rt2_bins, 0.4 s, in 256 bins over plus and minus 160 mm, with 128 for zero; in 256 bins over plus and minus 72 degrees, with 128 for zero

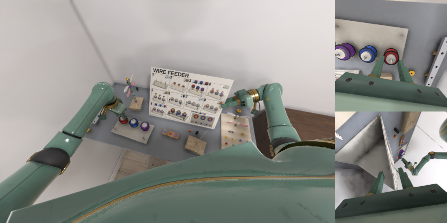R 374 -399 149, 20 88 -43, -76 42 50, 40. L 488 160 77, 0 0 -100, 64 77 0, 38. Base. Head -15 58. Camera 107 -18 641, 51 -14 -85, -26 -97 0

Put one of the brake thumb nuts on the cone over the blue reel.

0 129 133 125 128 128 128 162 128 128 128 128 128 128 167 128 128 128 128 128
